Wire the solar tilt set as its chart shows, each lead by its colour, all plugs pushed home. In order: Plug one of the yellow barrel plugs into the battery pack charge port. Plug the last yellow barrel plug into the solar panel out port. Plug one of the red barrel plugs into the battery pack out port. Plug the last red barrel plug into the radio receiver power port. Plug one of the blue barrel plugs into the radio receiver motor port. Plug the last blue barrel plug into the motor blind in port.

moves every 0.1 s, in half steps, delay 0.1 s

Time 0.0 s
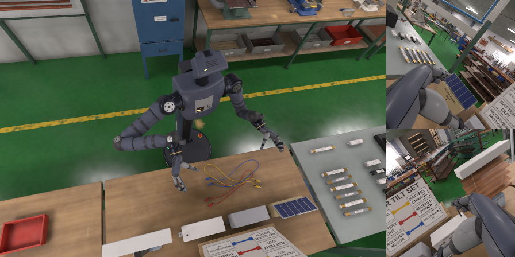C561 R521736306576546454449499414096t515488623i521606624m504606625r487607622l472604602e425748357 L640749358494529404401508509096t515512623i521394624m504394625r487393622l472396602e623800457

hold
R500494500 L500494500
R500480500e500482500 L500480500e501482498
R500464500e500464500 L500464500e500464500
R499452502e501454498 L499452502e501454498
R499450502e502456496 L499452502e503456495
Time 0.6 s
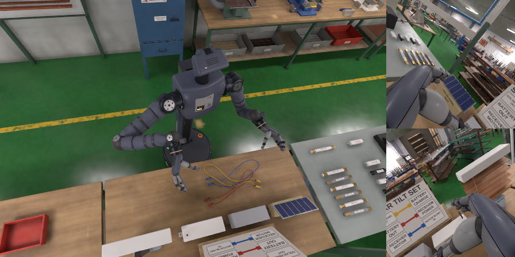C561 R521730306576546454449499414096t515488623i521606624m504606625r487607622l472604602e425744356 L641744358494529404401508509096t515512623i521394624m504394625r487393622l472396602e623796457

R500456500e501458498 L500454500e502458496
R501468498e498460504 L501468498e496462507
R500484500e495474504 L500484500e493476512
hold
hold
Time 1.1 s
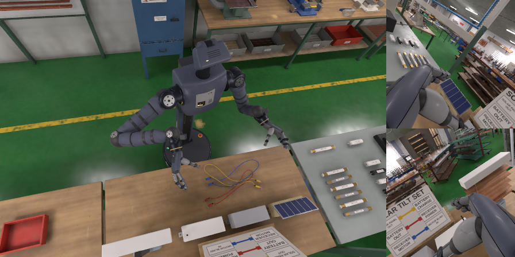C561 R521722306576547455449499414096t515488623i521606624m504606625r487607622l472604602e425734357 L640735358494529405401508509096t515512623i521394624m504394625r487393622l472396602e623786457

hold
hold
hold
Ri499500500m500495500r500499500
Ri497500500m500471496r500482501l500495503
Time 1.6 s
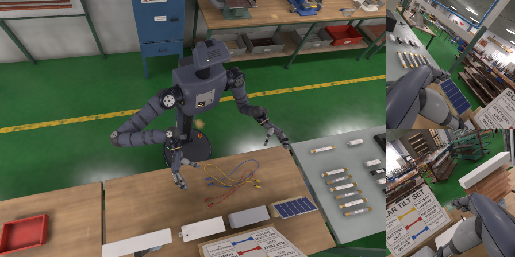C561 R521722306576547454449499414096t515488623i521606624m504606625r487607622l472604602e425734357 L640735358494529404401508509096t515512623i521394624m504394625r487393622l472396602e623786457

Ri495500500m501446477r501452490l503467506
Ri495500500m502447460r502437461l507440489
Rm502467455r502455449l507442460
Rm501489470r502481459l502469454
Rr501497482l501494468
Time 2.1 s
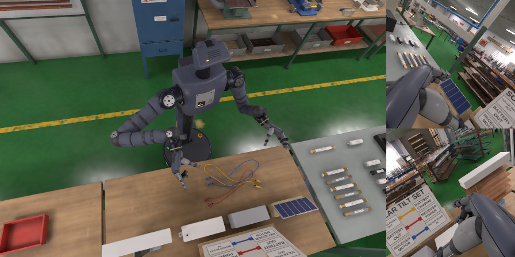C561 R521722306576547454449499414072t515488623i515605624m506544582r489541579l478539581e425734357 L640735358494529404401508509096t515512623i521394624m504394625r487393622l472396602e623786457

Rr500499496l501500491 L500500500
Rr500500495l501500496
hold
Rl500500498
Rl500500499
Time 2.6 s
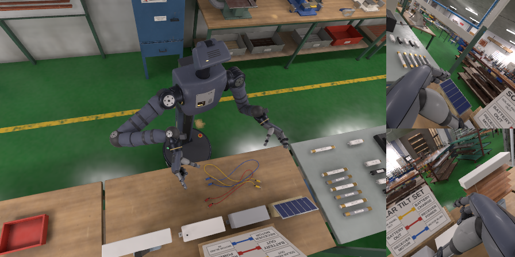C561 R521722306576546454449499414072t515488623i515605624m506544575r490540566l479539560e425734357 L640735358494529404401508509096t515512623i521394624m504394625r487393622l472396602e623786457

B500500501
B500500506
B500500514
B500500522
R504500500 L503500502 B500500530
B500500537
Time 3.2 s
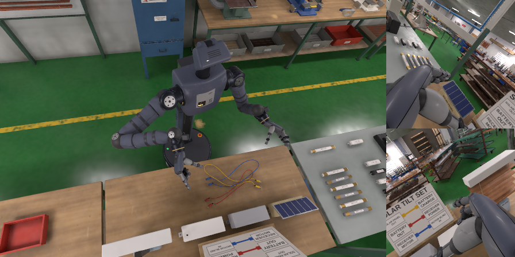C561 R526722306578546457452499412072t515488623i515605624m506544575r490540566l479539559e428734353 L643735362497529404400509505096t515512623i521394624m504394625r487393622l472396602e623786461

B500500544
B500500550
R502498501 L500500503 B500500556
B500500562
B500500567
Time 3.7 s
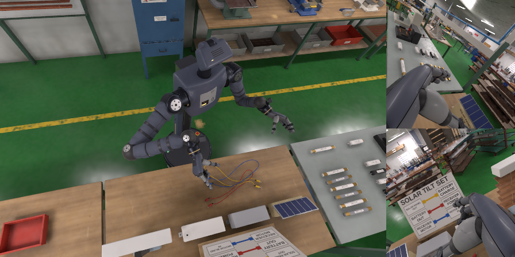C561 R551722308584546471468499405072t515488623i515605624m506544575r490540566l479539559e447734338 L657735383514529405401508488096t515512623i521394624m504394625r487393622l472396602e620786477

R501500501 B500500571
B500500575
B500500579
B500500582
R501500502 B500500583
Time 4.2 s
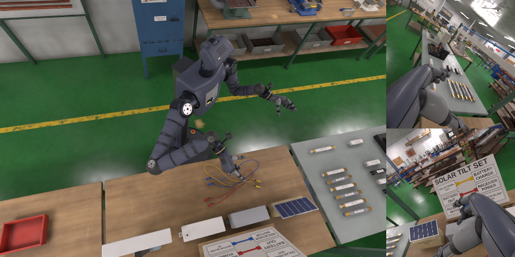C561 R589722319588547494494499400072t515488623i515605624m506544575r490540566l479539559e481735320 L671735421538529412408508462096t515512623i521394624m504394625r487393622l472396602e609786501

B500500584
L499500503 B500500585
B500500585
B500500584
B500500582
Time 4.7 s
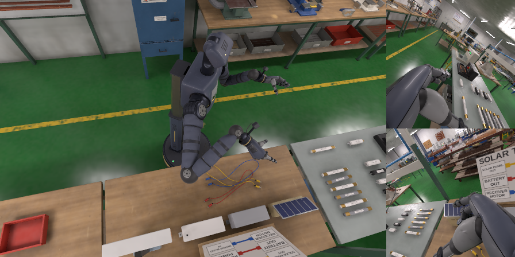C561 R627722345586547522526499403072t515488623i515605624m506544575r490540566l479539559e524735313 L673735467564529429424508436096t515512623i521394624m504394625r487393622l472396602e589786524

B500500579
B500500576
B500500573
B500500568
B500500563
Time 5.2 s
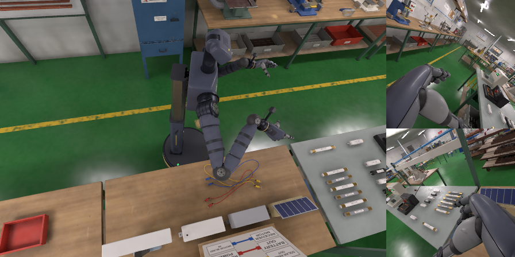C561 R653722379576547546552499415072t515488623i515605624m506544575r490540566l479539559e564735318 L662735509582529450446508416096t515512623i521394624m504394625r487393622l472396602e566786539

L500498498 B500500557
R498500498 B500500551
L500500498 B500500545
L500500498 B500500538
R498498498 B500500531
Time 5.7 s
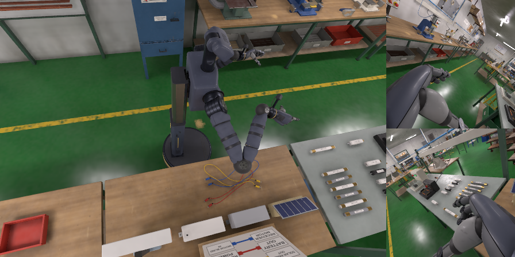C561 R665722406565547560569499427072t515488623i515605624m506544575r490540566l479539559e590735328 L647735535590529468464508407096t515512623i521394624m504394625r487393622l472396602e547786545

B500500523
L501500498 B500500516
R499500498 L501500496 B500500508
B505500502
R501500498 B518500500
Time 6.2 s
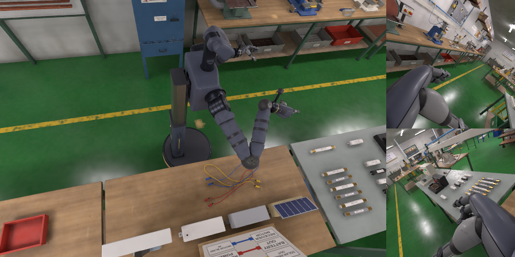C561 R668722417560547565574499433072t515488623i515605624m506544575r490540566l479539559e600734333 L640735544592529475472508404096t515512623i521394624m504394625r487393622l472396602e540786546

B532500499
L513506504 B537500499
B531500499
B516500500
hold
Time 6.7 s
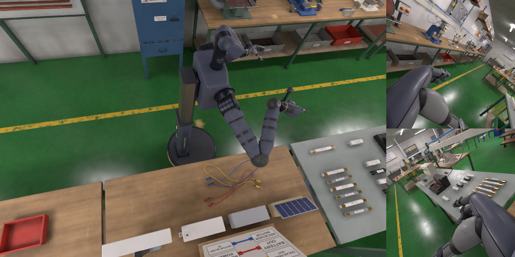C561 R684723421559547565574499433072t515488623i515605624m506544575r490540566l479539559e613734336 L656736548592530475472508404096t515512623i521394624m504394625r487393622l472396602e554786550

hold
hold
hold
hold
hold
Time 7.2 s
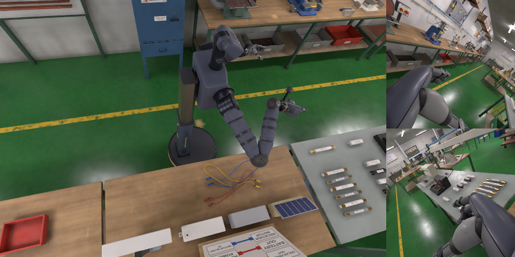C561 R681721420560546565574498433072t515488623i515605624m506544575r490540566l479539559e614734336 L654734547593529475472509404096t515512623i521394624m504394625r487393622l472396602e554786550

L498498499
hold
hold
hold
hold
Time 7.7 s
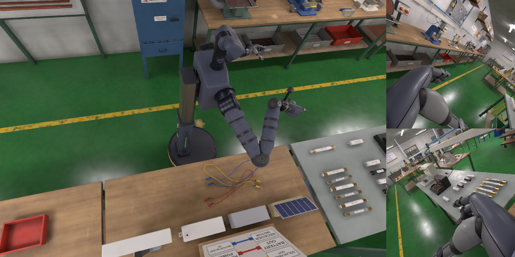C561 R682721420560546565574499433072t515488623i515605624m506544575r490540566l479539559e614734337 L655735548593529475472509404096t515512623i521394624m504394625r487393622l472396602e554786550

hold
hold
hold
hold
E492500
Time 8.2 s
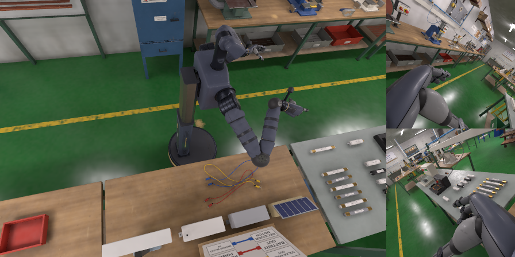C561 R683721420560546565574499433072t515488623i515605624m506544575r490540566l479539559e614734337 L655735548592529475472508404096t515512623i521394624m504394625r487393622l472396602e554786550

E471502
E440504
E408506
E379507
E358508
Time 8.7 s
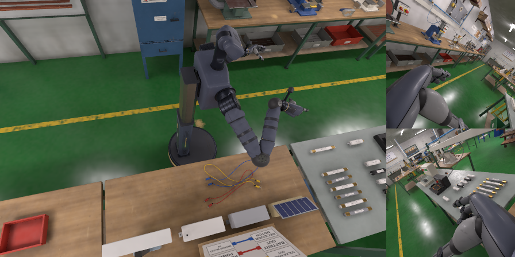C561 R683722420560546565574499433072t515488623i515605624m506544575r490540566l479539559e614734337 L655735548592529475472508404096t515512623i521394624m504394625r487393622l472396602e554786550

E347509
E348509
E359509
E380507
E410506
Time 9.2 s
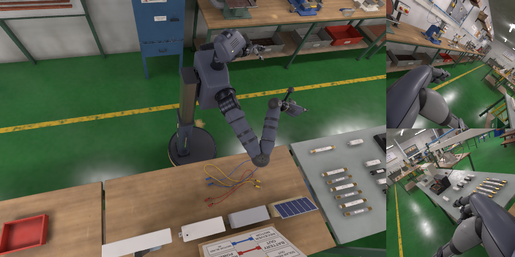C561 R683722420560546565574499433072t515488623i515605624m506544575r490540566l479539559e614734337 L655735548592529475472508404096t515512623i521394624m504394625r487393622l472396602e554786550

E445503
hold
hold
hold
hold
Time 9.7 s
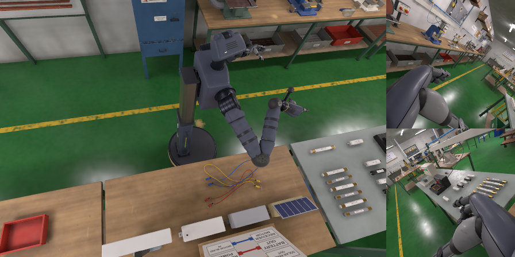C561 R683722420560546565574499433072t515488623i515605624m506544575r490540566l479539559e614734337 L655735548592529475472508404096t515512623i521394624m504394625r487393622l472396602e554786550

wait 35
R499500502502500501500
R499504506505498503500
R498508515510494506500
R497512524520492510500e498502499
R493514534528490515500e498500496
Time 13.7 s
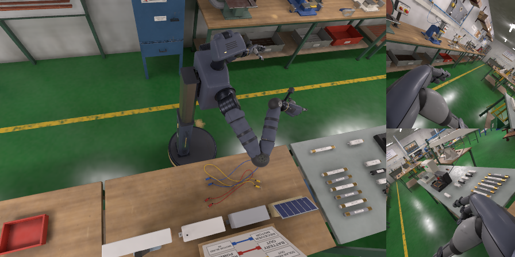C561 R682723423556544570576505435072t515488623i515605624m506544575r490540566l479539559e614735337 L655735548592529475472508404096t515512623i521394624m504394625r487393622l472396602e554786550

R489516540537486521500e493502496
R486518545545484526500e490504496
R481516549553486533500e494504499
R477512552560486540500e494506501
R476506553569486548500e490506496
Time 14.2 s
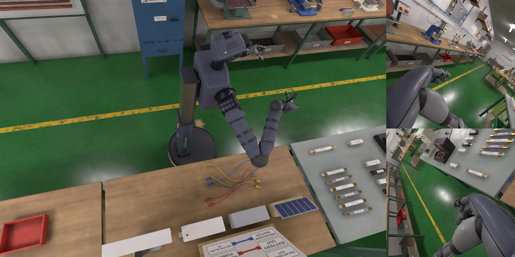C561 R678726436539523589576546455072t515488623i515605624m506544575r490540566l479539559e613736336 L655735548592529475472508404096t515512623i521394624m504394625r487393622l472396602e555786550

R474498552577488555500e490506496
R476486546581492562500e492506497
R482478536588494571500e489506495
R491468525593498577500e488508497
R503462511598500585500e486510496
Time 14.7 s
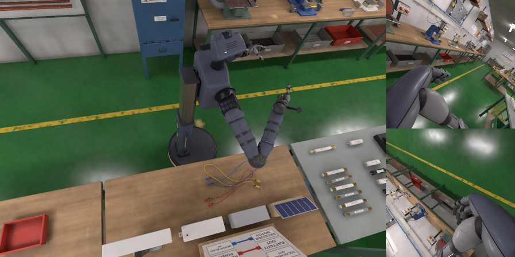C561 R672721448534471590535592516072t515488623i515605624m506544575r490540566l479539559e611738336 L655735548592529475472508404096t515512623i521394624m504394625r487393622l472396602e554786550

R517458496602502590500e488508497
R534460479603506595500e487508494
R550468461605508596500e488510497
R564480443607510597500e485512498
R574496426610514597500e485512498
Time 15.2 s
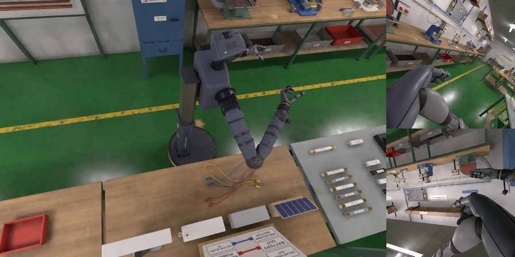C561 R682711441576452543474538589072t515488623i515605624m506544575r490540566l479539559e608740335 L655735548592529475472508404096t515512623i521394624m504394625r487393622l472396602e554786550

R580514413612518593500e487514502
R579534403612522589500e487512499
R578556393611528583500e487510499
R571576386606534576500e487508499
R557590385603538569500e487510499
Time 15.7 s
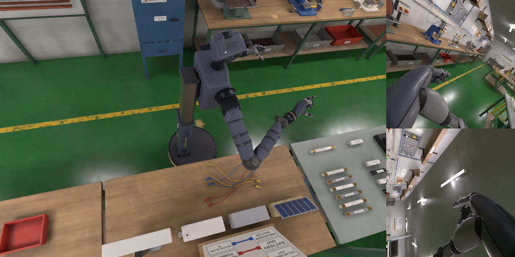C561 R704721414600510501506430571072t515488623i515605624m506544575r490540566l479539559e604743334 L655735548592529475472508404096t515512623i521394624m504394625r487393622l472396602e554786550

R542602387597542563500e488506497
R525610391590548556500e491506499
R510612398580552550500e489504495
R494610407570552543500e491506499
R482602416562552536500e491504499
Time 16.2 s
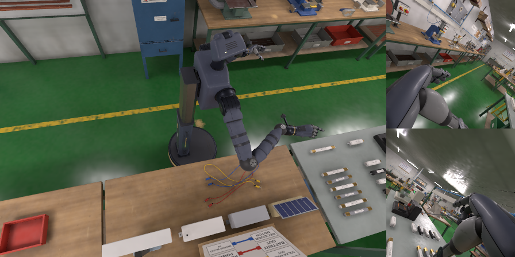C561 R711751385579562495561422486072t515488623i515605624m506544575r490540566l479539559e600745334 L655735548592529475472508404096t515512623i521394624m504394625r487393622l472396602e554786550

R473596426553550533500e491506499
R468584438541546528500e494504499
R467572447533542523500e496504500
R470558458526536519500e496502500
R472544469519528514500e497502501
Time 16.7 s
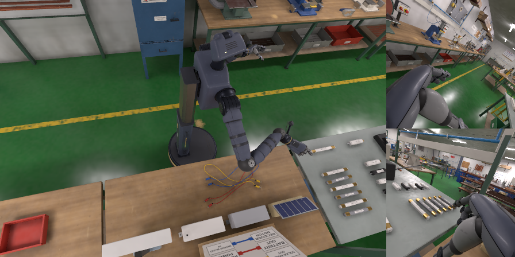C561 R703775367559581497559455433072t515488623i515605624m506544575r490540566l479539559e598745333 L655735548592529475472508404096t515512623i521394624m504394625r487393622l472396602e555786550

R478530479514520511500e497502501
R485518486507514507500e500502500
R494508494
hold
hold
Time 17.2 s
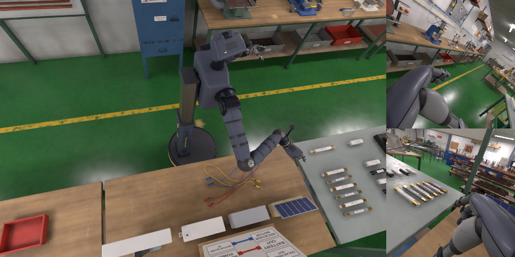C561 R699781363553585497551465421072t515488623i515605624m506544575r490540566l479539559e597746333 L655735548592529475472508404096t515512623i521394624m504394625r487393622l472396602e555786550

hold
hold
L500500500
R500500500
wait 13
R483508494503508502500t500505502i500490502 L490500520500494500500
R465518485506516501500t500512501i500483498 L482498541500488500500
R442528476507522500500t500511501i500484497 L473498563500484500500
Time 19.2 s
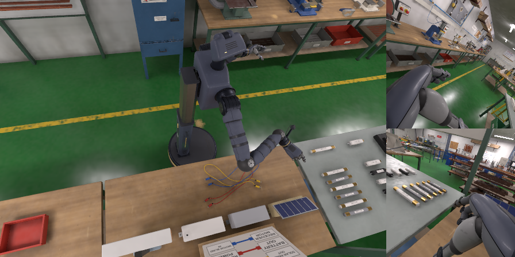C561 R697782362552585497550466420070t515489623i515603624m506544575r490540566l479539559e597746333 L655735549593529477473508404096t515512623i521394624m504394625r487393622l472396602e554787550

R427534469509528501500t500511499i500487489 L465500579500478500500e464494516
R418538465511534502500t500509495i501488485 L454500589500474500500e460494515
R412540464512538503500t500512488i501489487 L448500590500474500500e459496510
R409542465511538505500t500512484i501490493 L444500590500474500500e459498505
R409542465511536505500t501510486i501491498e455500493 L443500587500472500500e461498502
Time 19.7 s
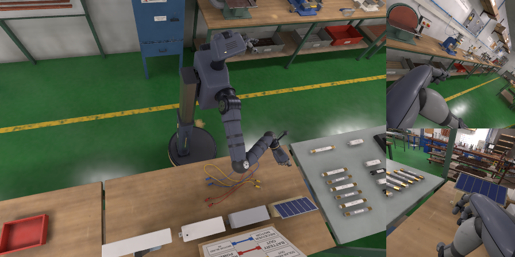C561 R678791354550586491527475407038t516508620i516577610m506544575r490540566l479539559e588744330 L645735571596529495492508401096t515512623i521394624m504394625r487393622l472396602e545785553

R406542462512538503500t501511493i501495500e447504495 L444502578500474500500e466498498
R405542460512538503500t501510497i501495500e439510500 L449502567500476500500e472500496
R408544459512538503500t501508500i500499500e434516504 L459502550500482500500
R414546460511536502500t500500499i500497499m500500499r500500499e435520509 L472500534500486500500
R426548463510534504500t500498500i500497500m501500500r500501500e442524513 L484500518
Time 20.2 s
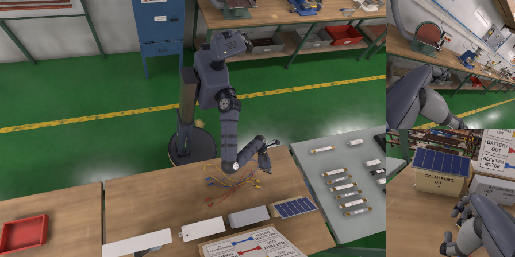C561 R653802344544589485495486401017t517524607i517568608m506544575r490540566l479539559e572745329 L631735591595529515513508401096t515512623i521394624m504394625r487393622l472396602e536785553

R444550465508528503500t500501500e447534521
R473548476503518502500t500503500r500500501e463544526
R496542488502508501500t500504500e486536522
R507524497t500501499i500498499m499500500
Rt501504499i501495498m499500498r500500498l500501499
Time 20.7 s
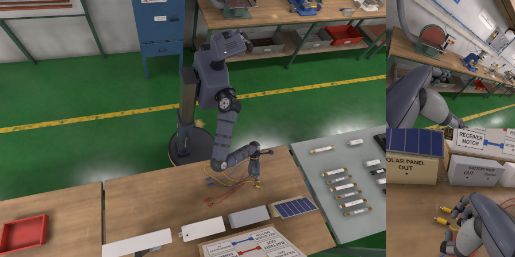C561 R641815336539590482474492404014t517526606i517565608m507544574r490540566l479539559e561754334 L629735593594529518517508402096t515512623i521394624m504394625r487393622l472396602e535785553

R500500500t500501500i500499500m499500500r500500499l501500500
Rt500504499i500497499m500500499r500500498l500500499
R499502497t500500501i499503501m500500501r500500501l500500501
R505510489
R507518478t500499501
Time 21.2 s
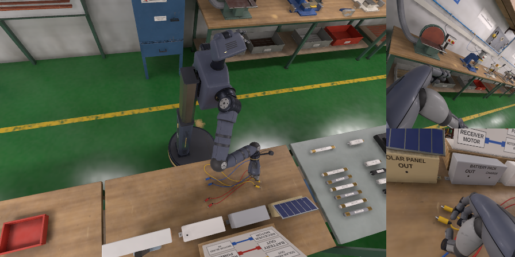C561 R642816336539590482474492404009t517529606i518563607m506543573r490540565l479539559e561754334 L629735593594529518517508402096t515512623i521394624m504394625r487393622l472396602e535785553

R508524472500502500500
R508528472
R505528480
R504524490
R502522497e508508503
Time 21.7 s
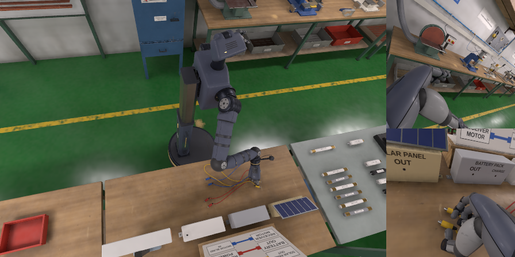C561 R644823330538590482474492404011t517528607i517565608m506543574r490540566l478539560e562756335 L629735593594529518517508402096t515512623i521394624m504394625r487393622l472396602e535785553

R501522498e508506503
R500514500
hold
hold
hold
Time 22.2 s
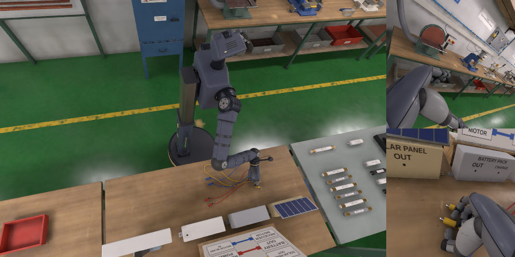C561 R644826330539590481474491404011t517528607i518565607m506543574r490540566l478539560e563757336 L629736594594529518517508402096t515512623i521394624m504394625r487393622l472396602e535785553

hold
R499504497
hold
L501498498
Rt499504500i500496500
Rt500505500i501495500
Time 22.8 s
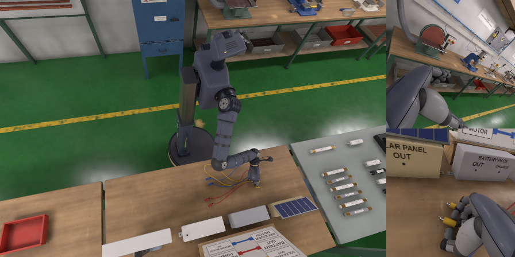C561 R644826330539590482474492404011t518529606i517565608m506543574r490540566l478539560e563757336 L629735593594529518517508402096t515512623i521394624m504394625r487393622l472396602e535785553

hold
Ri501495500
Ri500495500
Rt499501501i500495500
Rt499499501i500499500
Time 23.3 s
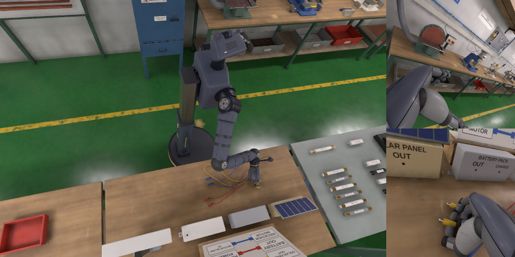C561 R644826329539590482474492404003t518534606i518559608m506543574r490540566l478539560e563757336 L629735593594529518517508402096t515512623i521394624m504394625r487393622l472396602e535785553

Rt500502499i501496498m500500499r500500499l500500499
Rt500506497i502493496m500500497r500500497l501500497
Rt500508496i502491495
Rt500508497i501491496m500500497r500500497
Rm500500497r500500497l501500498
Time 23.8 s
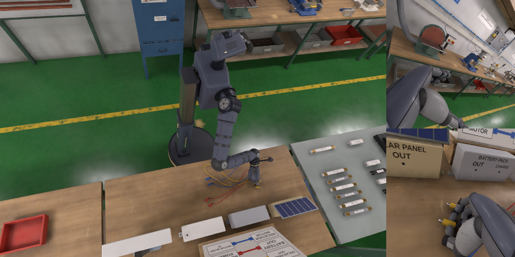C561 R644827329539590482474492404001t518534605i519557607m506543571r490540564l479539557e563757336 L629735593594529518517508402096t515512623i521394624m504394625r487393622l472396602e535785553

R500500500m500500497l501500498
R500494500t500508497m500500497r500500497l500500498
R499484502t500509496m500500497r500500497l500500498
R499466502t500506498i501493497m500500497l500500498
R499452502t500504498i501495498m500500497r500501497l500501498
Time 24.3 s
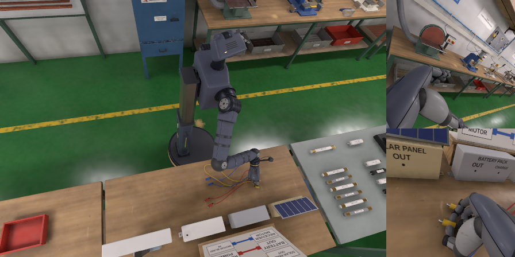C561 R644825329539590482473492404001t518534606i518556608m506543567r490540560l479539554e562757335 L629735593594529518517508402096t515512623i521394624m504394625r487393622l472396602e535785553

R500452500m500501498e498478487
R498462499e500480488
R498478499r499502499l500501499
R501492498
hold
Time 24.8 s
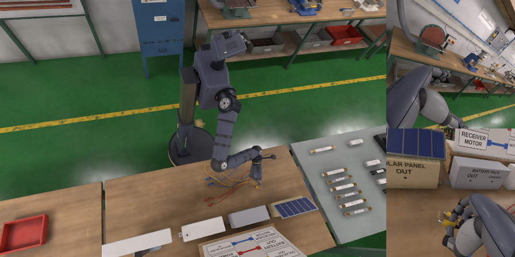C561 R644815329539590482474492404002t518534606i519556609m506544564r490541557l479541552e561752333 L629735593594529518517508402096t515512623i521394624m504394625r487393622l472396602e535785553

hold
hold
hold
hold
hold
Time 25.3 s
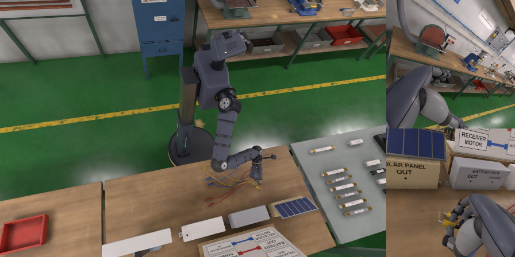C561 R644815329539590482474492404002t518534606i519556609m506544564r490542557l478541552e561752333 L629735593594529518517508402096t515512623i521394624m504394625r487393622l472396602e535785553

hold
R489500495501508498500
R475500487503516495500
R462500478505522492500e454526525
R450502474506528490500e442536537
